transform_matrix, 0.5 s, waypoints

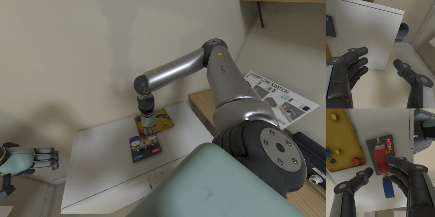R 435 -220 212, -1 1 -100, -89 45 1, 31, tips 0 -24 145, 23 21 146, 0 24 146, -23 27 147. L 502 211 319, 19 -4 -98, 19 98 0, 52, tips 0 36 145, 23 -34 147, 0 -34 147, -23 -34 147. Base. Head -40 46. Camera 118 -52 758, 53 -45 -72, -64 -77 0
right matrix: -0.446 -0.895 -0.010 0.435 -0.895 0.446 0.005 -0.220 0.000 0.012 -1.000 0.212; gripper: 0.031; thumb: 0.000 -0.024 0.145; index: 0.023 0.021 0.146; middle: 0.000 0.024 0.146; ring: -0.023 0.027 0.147
left matrix: -0.963 0.194 0.187 0.502 0.191 0.981 -0.037 0.211 -0.190 0.000 -0.982 0.319; gripper: 0.052; thumb: 0.000 0.036 0.145; index: 0.023 -0.034 0.147; middle: 0.000 -0.034 0.147; ring: -0.023 -0.034 0.147
base: 0.000 0.000 0.000
head: -0.695 0.798

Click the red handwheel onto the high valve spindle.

right matrix: -0.234 -0.970 -0.064 0.520 -0.972 0.234 0.015 -0.225 0.001 0.066 -0.998 0.194; gripper: 0.052; thumb: 0.000 -0.035 0.145; index: 0.023 0.034 0.146; middle: 0.000 0.034 0.147; ring: -0.023 0.035 0.147
left matrix: -0.963 0.194 0.187 0.501 0.190 0.981 -0.039 0.212 -0.191 -0.002 -0.982 0.318; middle: 0.000 -0.034 0.146
head: -0.693 0.798
